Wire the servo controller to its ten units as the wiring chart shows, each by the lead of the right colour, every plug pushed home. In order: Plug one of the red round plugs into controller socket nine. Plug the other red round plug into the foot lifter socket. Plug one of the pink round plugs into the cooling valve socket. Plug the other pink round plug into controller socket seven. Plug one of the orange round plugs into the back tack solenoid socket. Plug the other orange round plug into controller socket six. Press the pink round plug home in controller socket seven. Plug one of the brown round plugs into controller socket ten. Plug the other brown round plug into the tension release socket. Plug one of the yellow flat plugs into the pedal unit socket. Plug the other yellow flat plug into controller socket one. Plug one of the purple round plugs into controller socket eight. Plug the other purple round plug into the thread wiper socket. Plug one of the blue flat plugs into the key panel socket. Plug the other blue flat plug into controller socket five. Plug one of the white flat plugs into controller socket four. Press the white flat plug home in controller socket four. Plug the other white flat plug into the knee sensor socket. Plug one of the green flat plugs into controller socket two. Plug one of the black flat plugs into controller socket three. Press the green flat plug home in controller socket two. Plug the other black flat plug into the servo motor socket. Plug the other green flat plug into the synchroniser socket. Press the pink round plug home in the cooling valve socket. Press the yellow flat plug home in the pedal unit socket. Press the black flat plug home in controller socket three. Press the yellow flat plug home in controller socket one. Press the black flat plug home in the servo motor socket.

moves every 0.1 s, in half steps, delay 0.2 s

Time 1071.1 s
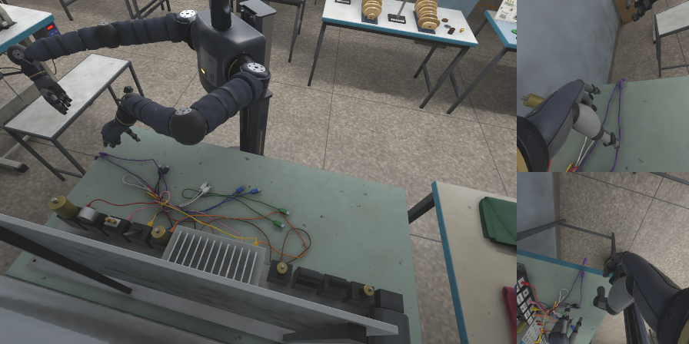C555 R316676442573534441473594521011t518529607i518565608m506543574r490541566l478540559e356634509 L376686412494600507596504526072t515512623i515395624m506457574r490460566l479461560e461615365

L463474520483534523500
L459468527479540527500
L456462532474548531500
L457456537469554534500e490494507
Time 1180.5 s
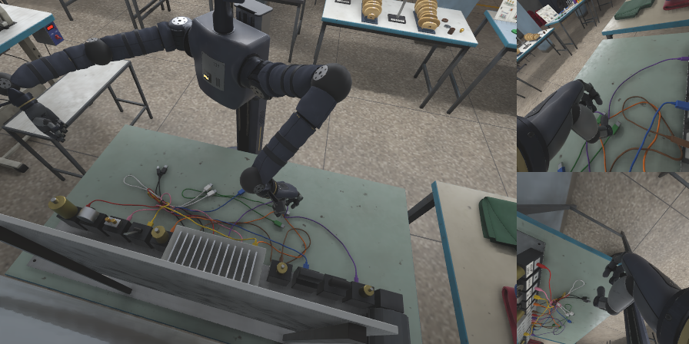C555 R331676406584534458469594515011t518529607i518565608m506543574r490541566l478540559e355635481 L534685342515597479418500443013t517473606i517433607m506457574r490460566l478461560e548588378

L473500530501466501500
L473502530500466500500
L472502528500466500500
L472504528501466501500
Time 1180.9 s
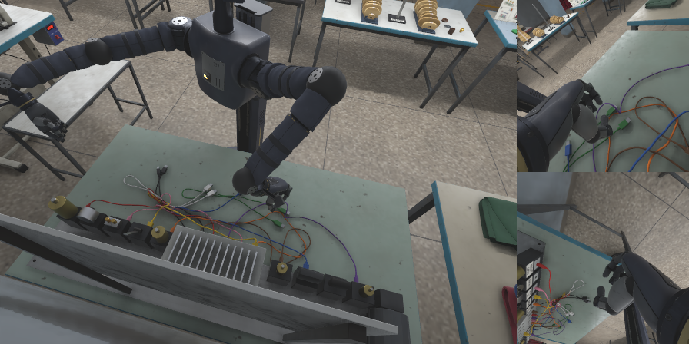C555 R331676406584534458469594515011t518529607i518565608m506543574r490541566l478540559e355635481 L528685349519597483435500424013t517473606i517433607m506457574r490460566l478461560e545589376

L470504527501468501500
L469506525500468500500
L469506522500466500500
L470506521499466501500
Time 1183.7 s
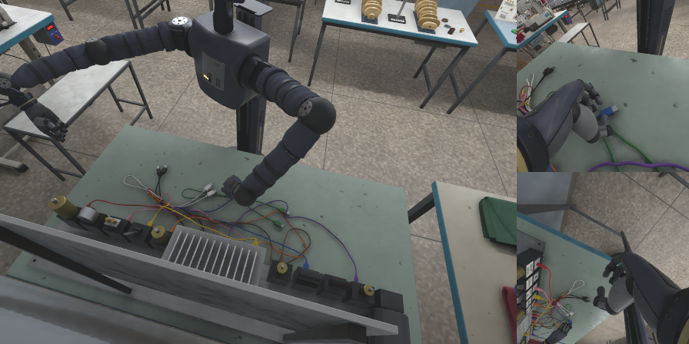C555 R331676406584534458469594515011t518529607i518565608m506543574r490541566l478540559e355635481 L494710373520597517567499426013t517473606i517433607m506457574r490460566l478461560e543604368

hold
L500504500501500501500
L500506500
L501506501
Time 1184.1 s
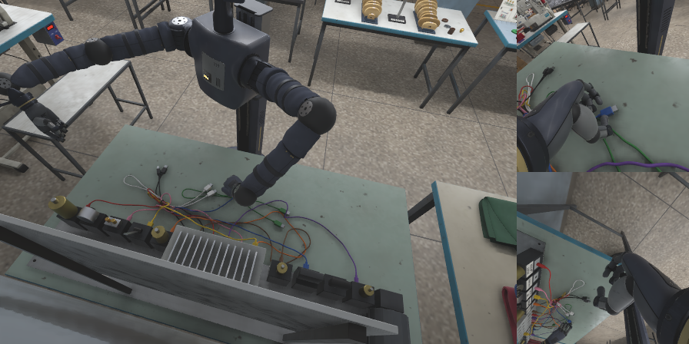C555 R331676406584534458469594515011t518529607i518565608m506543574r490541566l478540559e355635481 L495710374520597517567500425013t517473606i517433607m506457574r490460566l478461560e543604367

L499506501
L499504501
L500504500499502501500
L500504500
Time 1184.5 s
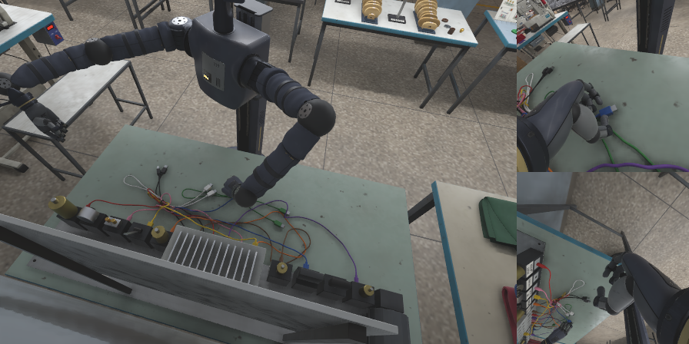C555 R331676406584534458469594515011t518529607i518565608m506543574r490541566l478540559e355635481 L494711374519597517567500425013t517473606i517433607m506457574r490460566l478461560e543605367

L500506500
L500506500
L501506501
L501506501
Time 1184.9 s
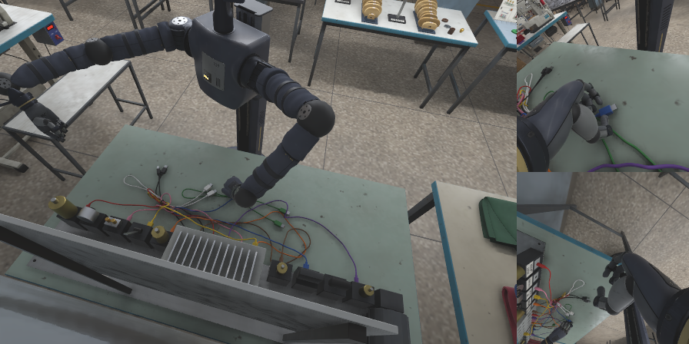C555 R331676406584534458469594515011t518529607i518565608m506543574r490541566l478540559e355635481 L494713374519597517566500425013t517473606i517433607m506457574r490460566l478461560e543606367

L501506501501500501500
L500504500
L501504499
L501506499
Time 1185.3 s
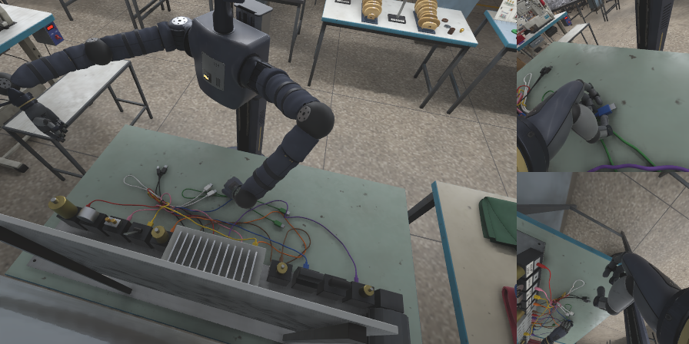C555 R331676406584534458469594515011t518529607i518565608m506543574r490541566l478540559e355635481 L495714374518597517566501425013t517473606i517433607m506457574r490460566l478461560e543607366

L500506500
L499506501
L499504501
L500506503
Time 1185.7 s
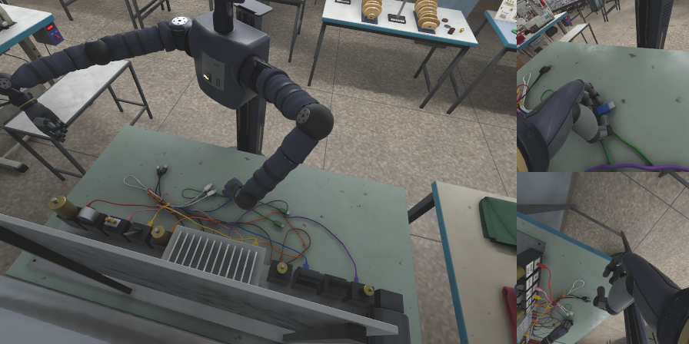C555 R331676406584534458469594515011t518529607i518565608m506543574r490541566l478540559e355635481 L495715374518597517566501425013t517473606i517433607m506457574r490460566l478461560e542608366

L500500500
Lt500500501
hold
hold
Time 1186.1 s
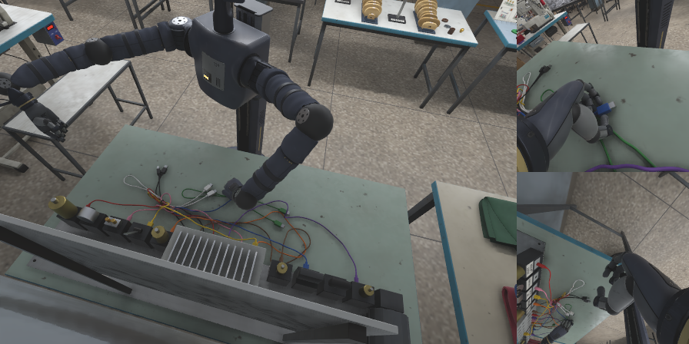C555 R331676406584534458469594515011t518529607i518565608m506543574r490541566l478540559e355635481 L495715374518597517566501425013t518473606i517433607m506457574r490460566l478461560e542608366

L501500501
hold
Lt500496500i501504500
Lt500495500
Li500505500
Li500505501
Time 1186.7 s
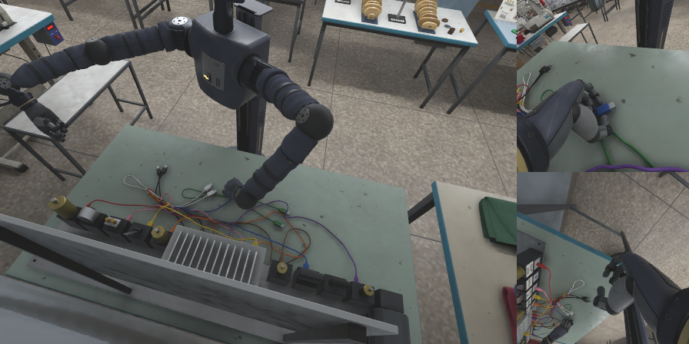C555 R331676406584534458469594515011t518529607i518565608m506543574r490541566l478540559e355635481 L495715374518597517566501425011t517472607i518436608m506457574r490460566l478461560e542608366

Lt500497500i500505501
Lt500499500i500501500
Lt501493497i502508496m500500499r500500499l501500499
Lt501485492i503514491m500500497r500500497l501500497
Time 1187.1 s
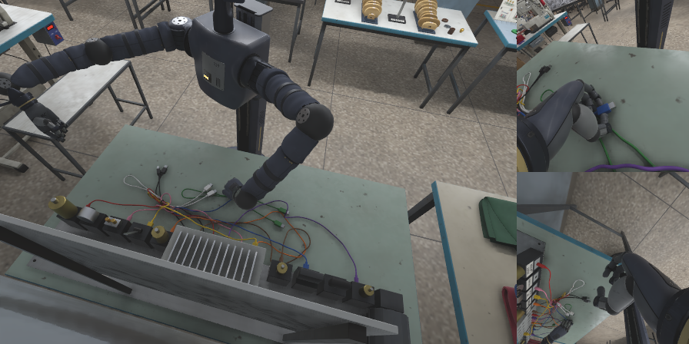C555 R331676406584534458469594515011t518529607i518565608m506543574r490541566l478540559e355635481 L495715374518597517566501425006t518469607i518440609m506457574r490460566l478461560e542608366

Lt502480489i504519488
Lm500500497r500500497l501500497
Lm500500497r500500497l501500497
L499502501m500500497
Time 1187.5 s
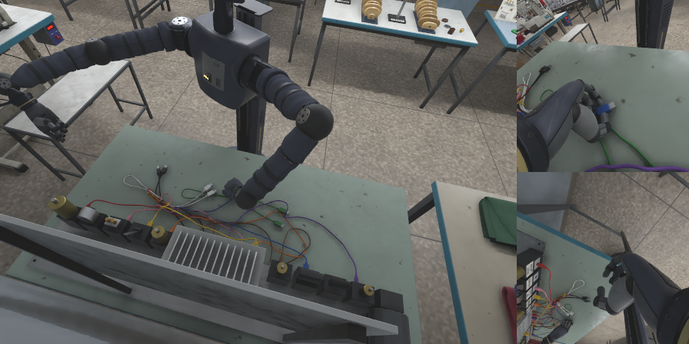C555 R331676406584534458469594515011t518529607i518565608m506543574r490541566l478540559e355635481 L495715374518597517566501425005t518468607i518441608m507456571r490460563l479461557e542608366

Li504520487m500500497r500500497l500500498
hold
Lt502480488m500500497r500499497l500499498
L501502501
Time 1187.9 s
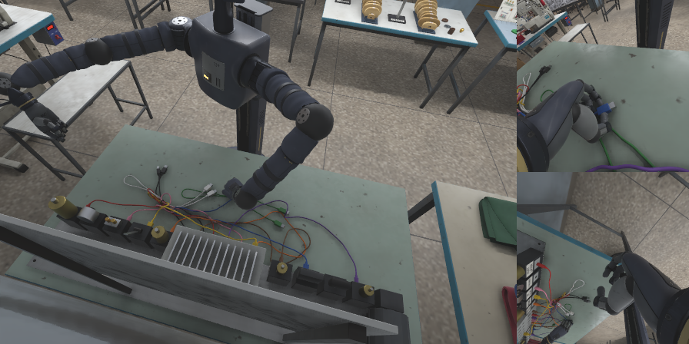C555 R331676406584534458469594515011t518529607i518565608m506543574r490541566l478540559e355635481 L495715374518597517566501425005t518468607i519441608m507456567r490460559l479461554e542608366

Lm500500497
Lm500499498r500499499l500499499
hold
L501500501
L501494501m500499499r499499499l500499499
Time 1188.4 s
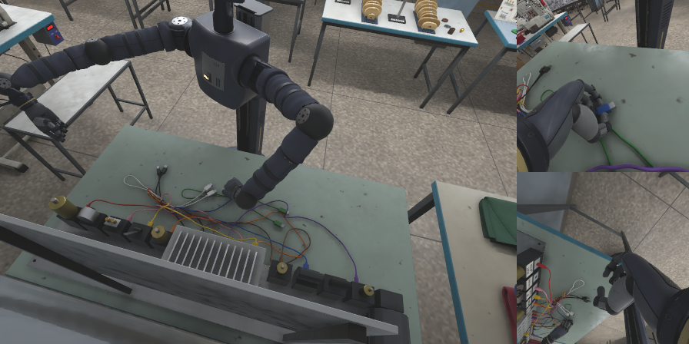C555 R331676406584534458470594515011t518529607i518565608m506543574r490541566l478540559e355635481 L495715374518597517566501425005t519468607i519441608m507456564r490459557l479460552e542608366

L501484501500502500500
L499470499499506499500
L497462497500510497500
L492456494500518497500
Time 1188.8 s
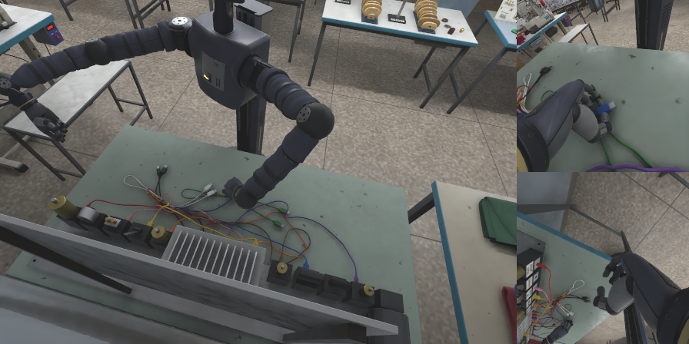C555 R331676406584534458469594515011t518529607i518565608m506543574r490541566l478540559e355635481 L495713374518597517565501424005t519468607i519441609m507455563r490458556l478458551e543605367

L487456490500526500500
L485462490500530500500
L485470490500532500500
L486476491501534499500
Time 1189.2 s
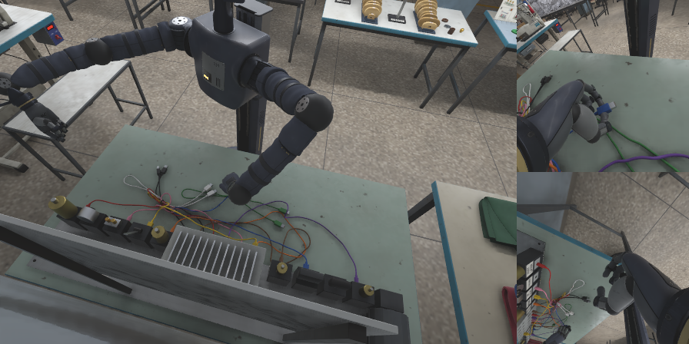C555 R331676406584534458469594515011t518529607i518565608m506543574r490541566l478540559e355635481 L493704372522597514553500415005t519468607i519441609m507455563r490458556l478458551e538600367

L485478490501534499500
L485480490499532499500
L485482490500532500500
L485482490500532500500
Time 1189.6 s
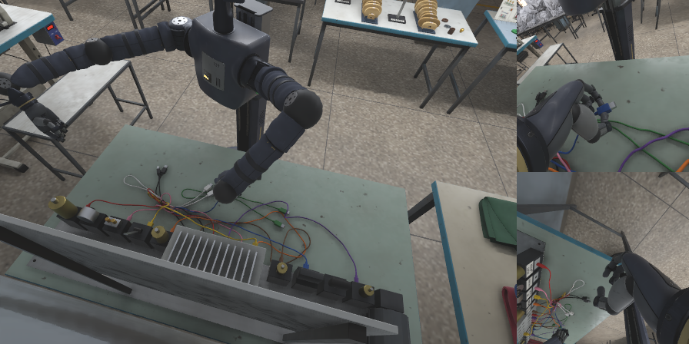C555 R331676406584534458469594515011t518529607i518565608m506543574r490541566l478540559e355635481 L490698370525597508531500405005t519468607i519441609m507455563r490458556l478458551e530597366

L486484489500534500500
L486484489500534500500e476502496
L485484490500532500500e486510494
L486484491500532500500e482506496
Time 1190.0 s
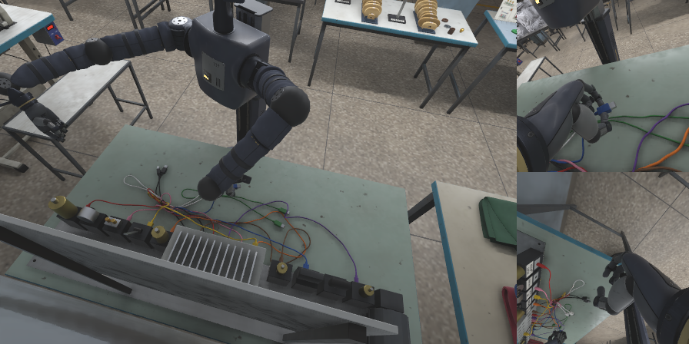C555 R331676406584534458469594515011t518529607i518565608m506543574r490541566l478540559e355635481 L487695367526597502506500400005t519468607i519441609m507455563r490458556l478458551e523596366

L487484490500534500500e480504497
L486486489500534500500e483508494
L486488489499532499500e480506497
L485490487499532499500
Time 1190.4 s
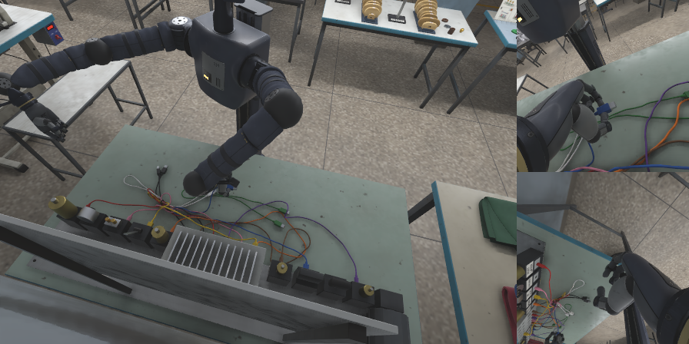C555 R331676406584534458469594515011t518529607i518565608m506543574r490541566l478540559e355635481 L484691365525597495482500402005t519468607i519441609m507455563r490458556l478458551e519598365

L485492487500532500500
L485492487500532500500e479504498
L486492486500534500500e489512494
L487494484500534500500e484510496
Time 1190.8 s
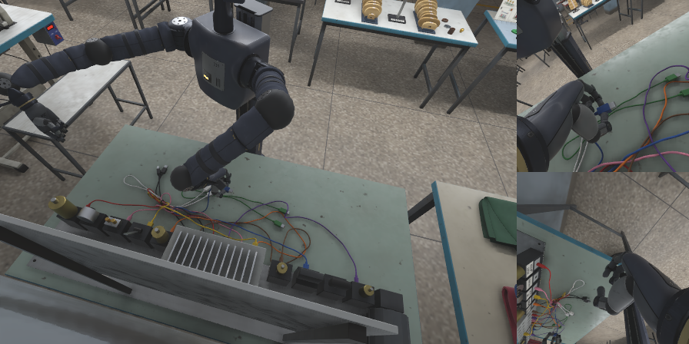C555 R331676406584534458469594515011t518529607i518565608m506543574r490541566l478540559e355635481 L480689362524597489459500409005t519468607i519441609m507455563r490458556l478458551e514598365

L487494484500532500500
L486496486500532500500
L485496487500534500500
L485496487500534500500
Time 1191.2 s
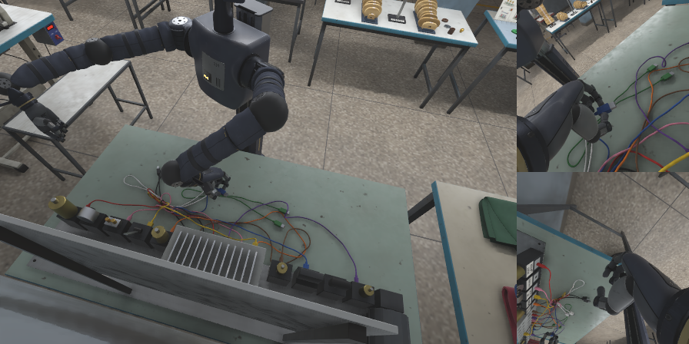C555 R331676406584534458469594515011t518529607i518565608m506543574r490541566l478540559e355635481 L477688358520597484438500422005t519468607i519441609m507455563r490458556l478458551e510599365

L486496486500534500500
L486498486499532499500e489504500
L485498484499532499500e494510497
L485496484500532500500e497510497
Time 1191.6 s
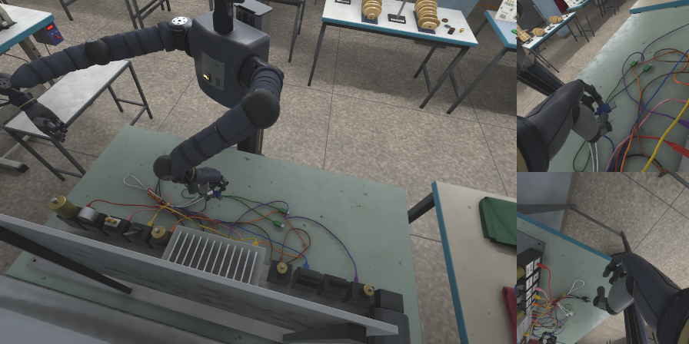C555 R331676406584534458469594515011t518529607i518565608m506543574r490541566l478540559e355635481 L474687355516597479420500440005t519468607i519441609m507455563r490458556l478458551e506598365

L483496483500534500500e497506497
L486498483500534500500e497506497
L487498482500532500500e499504499
L489498480500532500500e500502500
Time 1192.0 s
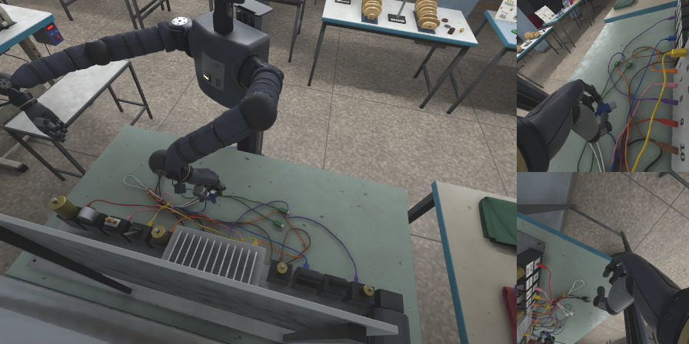C555 R331676406584534458469594515011t518529607i518565608m506543574r490541566l478540559e355635481 L470687351510597476408500461005t519468607i519441609m507455563r490458556l478458551e505600364

L489500480500534500500e500502500
L489502477500534500500e500502500
L489504474500532500500e499500499
L489504472500532500500e501500499
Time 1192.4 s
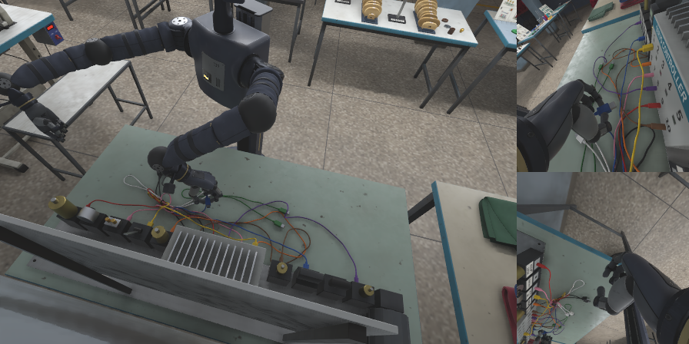C555 R331676406584534458470594515011t518529607i518565608m506543574r490541566l478540559e355635481 L467687347504597475401500485005t519468607i519441609m507455563r490458556l478458551e505601364

L490506467500532500500
L489508463499534499500
L487508462499532499500
L487508465500524500500
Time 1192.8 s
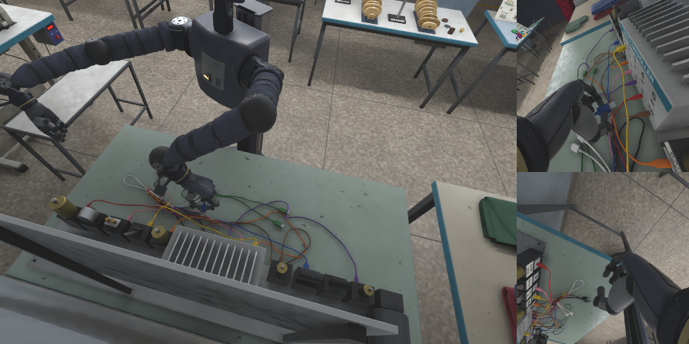C555 R331676406584534458470594515011t518529607i518565608m506543574r490541566l478540559e355635481 L465688340499597475400501509005t519468607i519441609m507455563r490458556l478458551e506601364

L489506466500516500500
L493504473500510500500
L496502482
L499502490
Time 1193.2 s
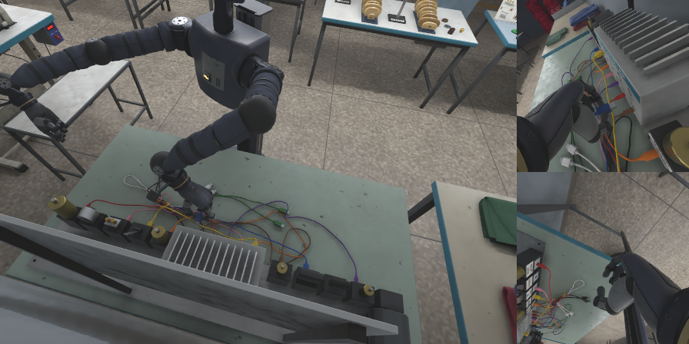C555 R331676406584534458469594515011t518529607i518565608m506543574r490541566l478540559e355635481 L462689333495597476403501525005t519468607i519441609m507455563r490458556l478458551e505602364

hold
hold
hold
L499500499
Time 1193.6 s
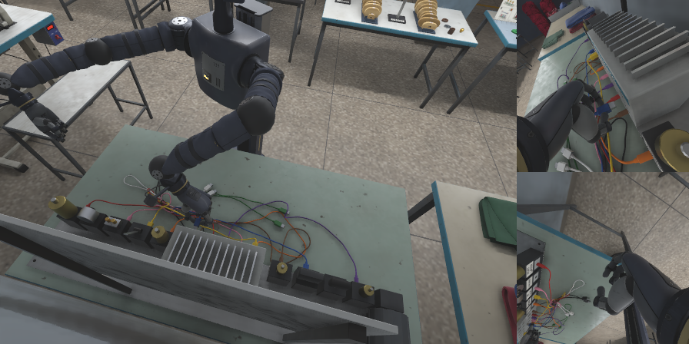C555 R331676406584534458469594515011t518529607i518565608m506543574r490541566l478540559e355635481 L462690331495597476403501526005t519468607i519441609m507455563r490458556l478458551e505602364

L499500496
L497498494501498501500
L499498493
L499498490
L497498489
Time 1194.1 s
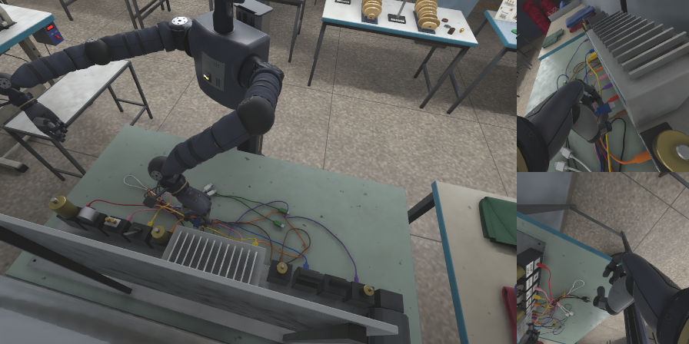C555 R331676406584534458469594515011t518529607i518565608m506543574r490541566l478540559e355635481 L461690330494597476403501525005t519468607i519441609m507455563r490458556l478458551e504602364

L496498490501500501500
L497498491e503508497
L499498493
hold
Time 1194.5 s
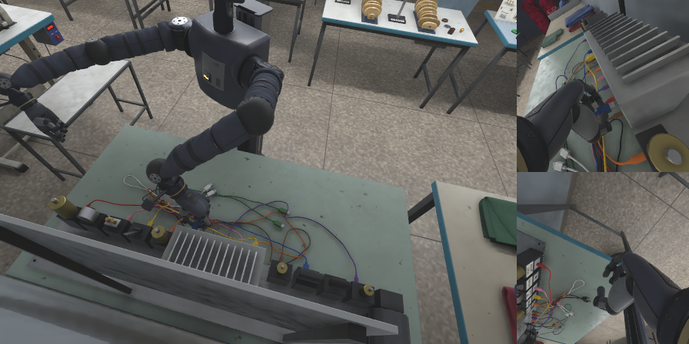C555 R331676406584534458470594515011t518529607i518565608m506543574r490541566l478540559e355635481 L461689327494597477403500525005t519468607i519441609m507455563r490458556l478458551e504603363

L499498499
hold
hold
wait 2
L501502499
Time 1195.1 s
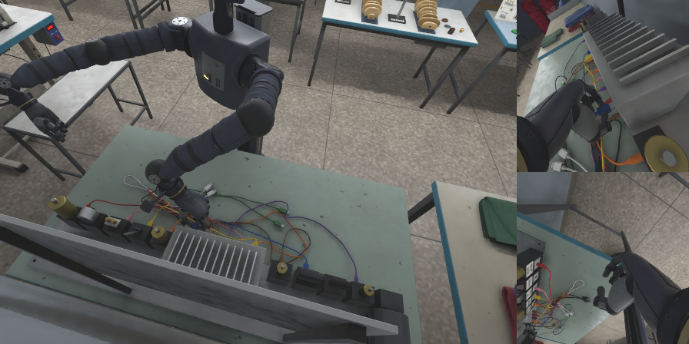C555 R331676406584534458469594515011t518529607i518565608m506543574r490541566l478540559e355635481 L461689327494597477403500525005t519468607i519441609m507455563r490458556l478458551e504603363

L501502499503498500500
L501502499
L500500497500500500500
L500500497
L499498496
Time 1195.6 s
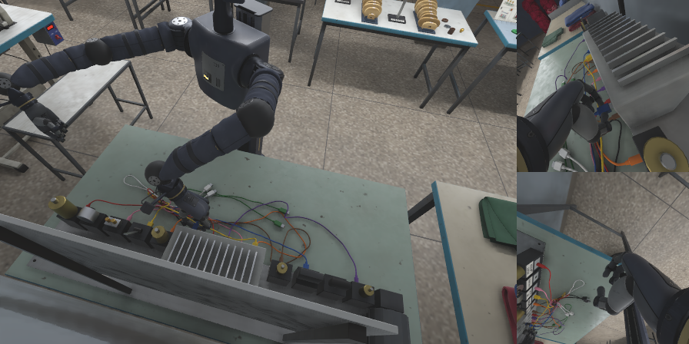C555 R331676406584534458469594515011t518529607i518565608m506543574r490541566l478540559e355635481 L461690326494597478403500524005t519468607i519441609m507455563r490458556l478458551e504604363

hold
L500500497
L499500496
hold
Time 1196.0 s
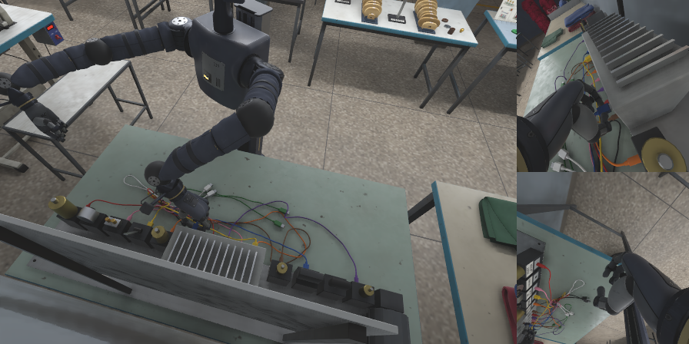C555 R331676406584534458469594515011t518529607i518565608m506543574r490541566l478540559e355635481 L461689326494597478403500524005t518468607i519441609m507455563r490458556l478458551e504604363

L499500496
L500500500
hold
hold
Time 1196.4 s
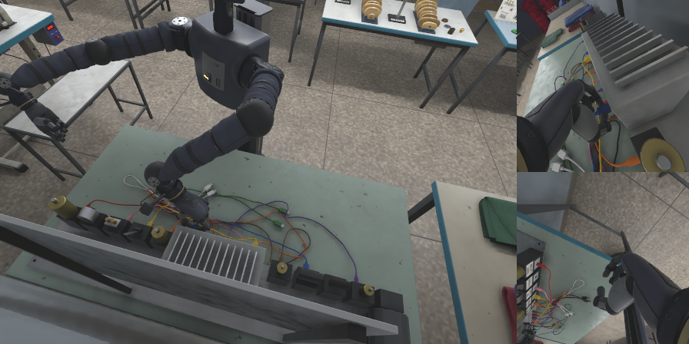C555 R331676406584534458469594515011t518529607i518565608m506543574r490541566l478540559e355635481 L460689326494597477403500525005t518468607i519441609m507455563r490458556l478458551e504604363

hold
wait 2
L500500497
L499500493
L497500486
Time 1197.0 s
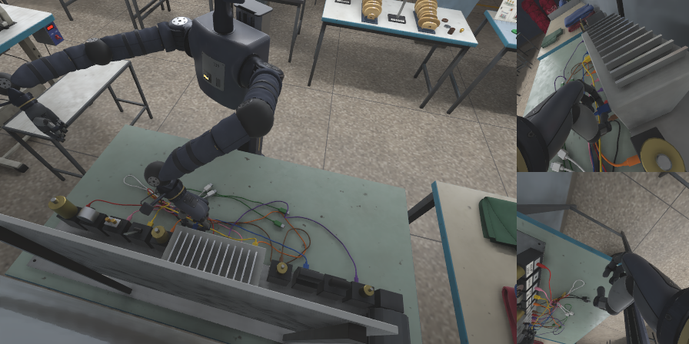C555 R331676406584534458469594515011t518529607i518565608m506543574r490541566l478540559e355635481 L460689326494597477403500524005t518468607i519441609m507455563r490458556l478458551e504604363

L496500484
hold
L497500489
L496500487
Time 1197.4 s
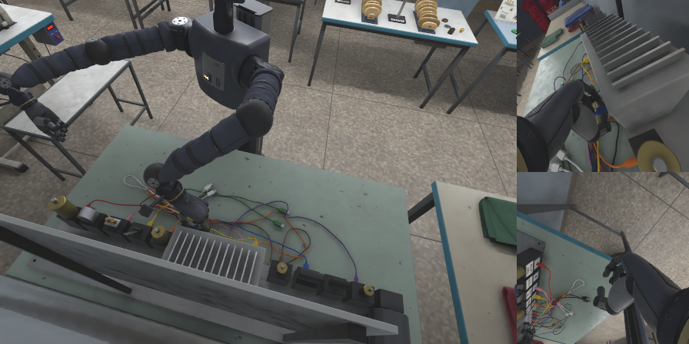C555 R331675407584534458469594515011t518529607i518565608m506543574r490541566l478540559e355635481 L460689324494597478403500524005t517468607i519440609m507455563r490458556l478458551e503604363

L494500486
L496500487
L496498487
L499498487
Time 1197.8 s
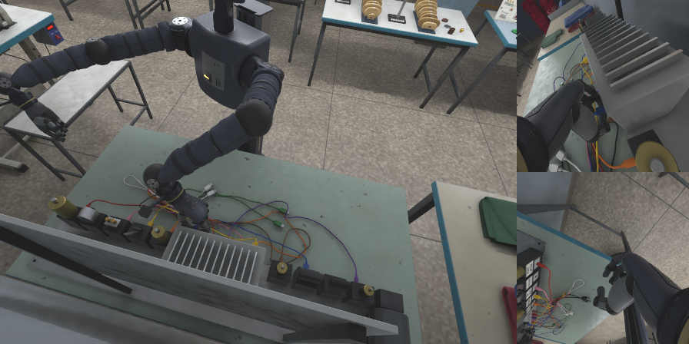C555 R331675407584534458469594515011t518529607i518565608m506543574r490541566l478540559e355635481 L460689324494597478403500524005t515467607i519440609m507455563r490458556l478458551e503604363

L499498487
L499500487
L497500486
hold
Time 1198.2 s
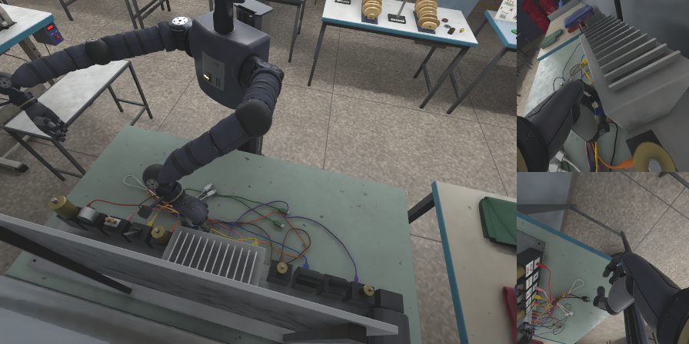C555 R331675407584534458469594515011t518529607i518565608m506543574r490541566l478540559e355635481 L460689323494597478403500524004t515467606i519440609m507455563r490458556l478458551e503604363

Lt507481489r500499499
hold
hold
Le509510494
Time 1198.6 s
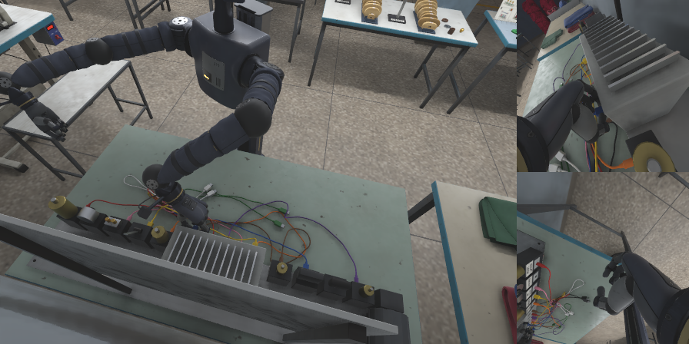C555 R331675407584534458469594515011t518529607i518565608m506543574r490541566l478540559e355635481 L460689323494597478403500524004t515467606i519441609m507455563r490457556l478458551e503605363

hold
hold
hold
hold
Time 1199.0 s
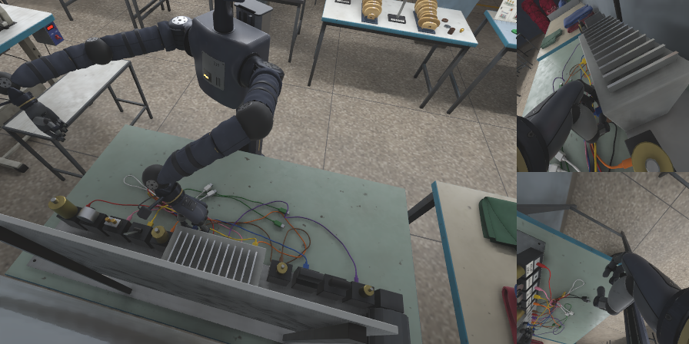C555 R331675407584534458469594515011t518529607i518565608m506543574r490541566l478540559e355635481 L460689323494597477403500525004t516467606i519441609m507455563r490457556l478458551e504606363

hold
L500500486497500503500
L499500484494500503500
L499500487493500501500
L499500487493500501500
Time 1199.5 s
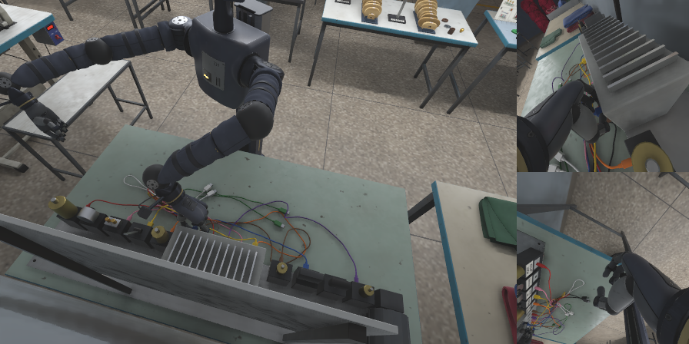C555 R331676407584534458469594515011t518529607i518565608m506543574r490541566l478540559e355635481 L460689322493597476403500525004t516467606i519441609m507455563r490457556l478458551e504606363

L497500486494498503500
L499500484494498503500
L497500483496500501500
Lt507481490i504520486
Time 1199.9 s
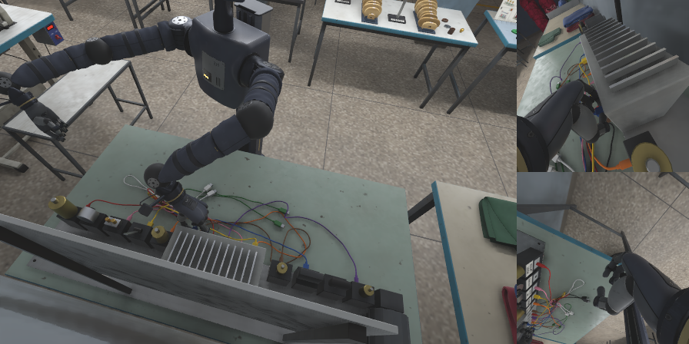C555 R331675407584534458469594515011t518529607i518565608m506543574r490541566l478540559e355635481 L460689322493596472403500524004t516467606i519441609m507455563r490457556l478458551e504605363

hold
Lt504481489
hold
hold
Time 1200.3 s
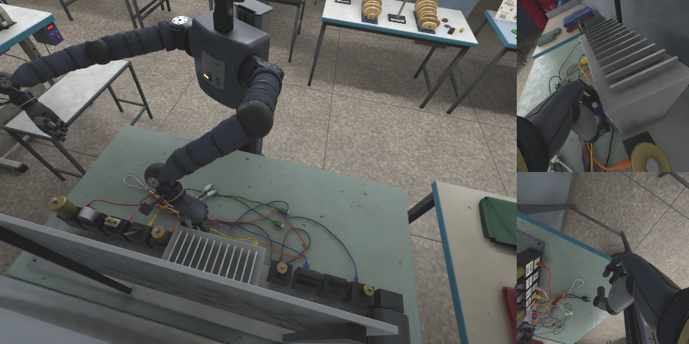C555 R331675407584534458469594515011t518529607i518565608m506543574r490541566l478540559e355635481 L460689322492595471403500524005t515467606i518440609m507455563r490457556l478458551e504605363

L499500484
hold
L499500484
hold
hold
L500500483
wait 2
L500500486
L501500493
L503500497
L503500503
